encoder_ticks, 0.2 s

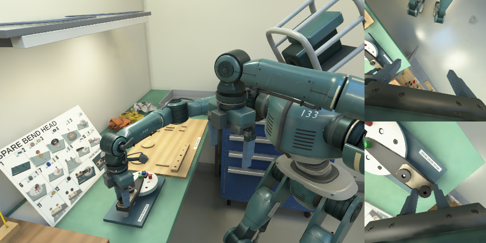R joints 86 22 -83 47 -96 91 -163, 626 -215 82, 1 1 -100, -14 99 1, 36. L joints 128 20 -97 88 -55 97 -112, 414 46 328, 0 0 -100, 0 100 0, 110. Torso joints 330. Base. Camera 779 442 662, -46 -78 -43, -85 53 -4
3022,2299,1108,2588,951,3080,191,36,3501,2272,940,3046,1424,3154,773,110,330,0,0,2048

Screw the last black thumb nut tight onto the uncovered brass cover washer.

3022,2296,1108,2583,951,3082,190,0,3501,2272,940,3046,1424,3154,774,110,330,0,0,2048
